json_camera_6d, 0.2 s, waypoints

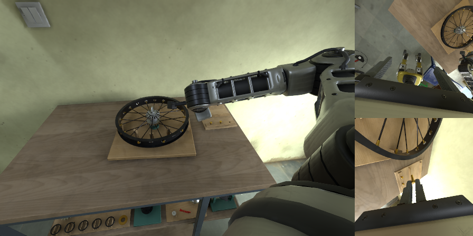R 88 -40 606, 17 7 98, -32 -94 12, 9. L -266 -106 124, 0 78 63, 77 -40 49, 110. Base. Head -39 39. Camera 505, 0 -78 -63
{"right": {"position": [0.088, -0.040, 0.606], "rotation": [-0.933, 0.331, 0.141, -0.315, -0.941, 0.123], "gripper": 0.009}, "left": {"position": [-0.266, -0.106, 0.124], "rotation": [-0.635, -0.487, 0.600, 0.773, -0.400, 0.493], "gripper": 0.110}, "base": [0.000, 0.000, 0.000], "head": [-0.686, 0.681]}

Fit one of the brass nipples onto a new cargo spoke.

{"right": {"position": [0.030, -0.027, 0.585], "rotation": [-0.970, -0.094, 0.226, 0.104, -0.994, 0.031], "gripper": 0.000}, "left": {"position": [-0.266, -0.106, 0.124], "rotation": [-0.635, -0.487, 0.600, 0.772, -0.401, 0.493], "gripper": 0.110}, "base": [0.000, 0.000, 0.000], "head": [-0.684, 0.680]}
